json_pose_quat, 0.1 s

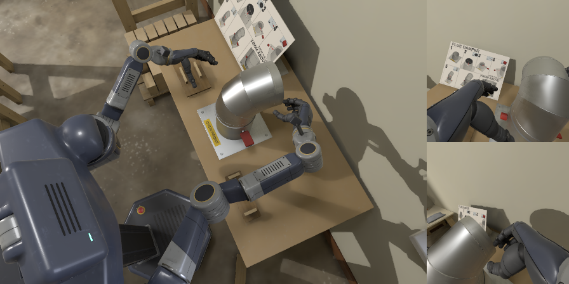R 649 172 1076, -25 73 -63, 94 34 2, 35, tips 15 16 125, 21 64 126, 4 68 126, -12 66 122, -28 70 110. L 465 420 1033, 37 -66 -65, -88 -47 -3, 96, tips 15 12 123, 21 -105 124, 4 -106 125, -13 -107 122, -28 -103 103. Base. Camera 292 -112 1967, 10 28 -95, 92 -40 -2
{"right": {"position": [0.649, 0.172, 1.076], "rotation": [0.347, -0.514, -0.742, -0.253], "gripper": 0.035, "thumb": [0.015, 0.016, 0.125], "index": [0.021, 0.064, 0.126], "middle": [0.004, 0.068, 0.126], "ring": [-0.012, 0.066, 0.122], "little": [-0.028, 0.070, 0.110]}, "left": {"position": [0.465, 0.420, 1.033], "rotation": [0.205, 0.777, -0.471, 0.364], "gripper": 0.096, "thumb": [0.015, 0.012, 0.123], "index": [0.021, -0.105, 0.124], "middle": [0.004, -0.106, 0.125], "ring": [-0.013, -0.107, 0.122], "little": [-0.028, -0.103, 0.103]}, "base": [0.000, 0.000, 0.000]}

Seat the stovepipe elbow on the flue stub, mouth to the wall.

{"right": {"position": [0.648, 0.181, 1.075], "rotation": [0.348, -0.513, -0.743, -0.253], "gripper": 0.022, "thumb": [0.015, 0.023, 0.125], "index": [0.021, 0.056, 0.126], "middle": [0.004, 0.062, 0.126], "ring": [-0.013, 0.060, 0.122], "little": [-0.028, 0.065, 0.110]}, "left": {"position": [0.465, 0.421, 1.033], "thumb": [0.016, 0.012, 0.123], "index": [0.021, -0.105, 0.125], "ring": [-0.013, -0.106, 0.122], "little": [-0.028, -0.105, 0.102]}, "base": [0.000, 0.000, -0.001]}
